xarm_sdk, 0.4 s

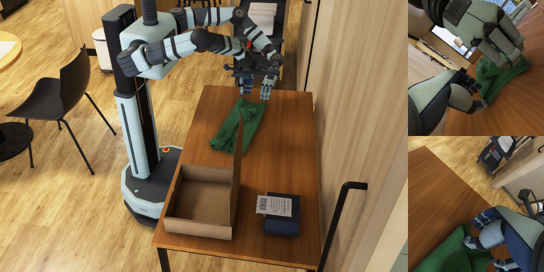R 448 114 852, -1 -35 -94, 1 94 -35, 29, tips 13 19 104, 17 60 105, 3 60 105, -11 60 102. L 548 124 835, -1 -42 -91, -2 91 -42, 27, tips 13 -20 105, 18 -59 105, 3 -59 105, -10 -59 102. Base. Camera 885 -1337 1869, -31 69 -65, 92 38 -4
right.set_servo_cartesian([448.2, 113.7, 851.8, -159.5, -0.3, 179.4])
right.set_gripper_position(301)
right.move_thumb(12.7, 18.5, 104.4)
right.move_index(17.4, 59.7, 105.1)
right.move_middle(3.0, 59.5, 105.2)
right.move_ring(-10.7, 60.1, 102.5)
left.set_servo_cartesian([548.2, 124.0, 835.5, -155.4, -0.8, -179.4])
left.set_gripper_position(282)
left.move_thumb(12.7, -19.6, 104.6)
left.move_index(18.0, -58.8, 105.5)
left.move_middle(3.4, -59.2, 105.1)
left.move_ring(-10.2, -59.2, 102.0)
base.move(0.0, 0.0, 0.0)

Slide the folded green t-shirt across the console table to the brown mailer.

right.set_servo_cartesian([448.4, 112.1, 849.6, -159.7, -0.2, 179.3])
right.move_thumb(12.8, 18.4, 104.4)
right.move_index(17.5, 59.6, 105.1)
right.move_middle(3.0, 59.5, 105.3)
right.move_ring(-10.7, 60.0, 102.5)
left.set_servo_cartesian([549.0, 122.4, 834.6, -155.5, -0.8, -179.3])
left.set_gripper_position(286)
left.move_thumb(12.8, -19.3, 104.5)
left.move_index(18.0, -58.9, 105.4)
left.move_middle(3.4, -59.1, 105.1)
left.move_ring(-10.2, -59.1, 102.1)
base.move(0.0, -0.1, 0.0)
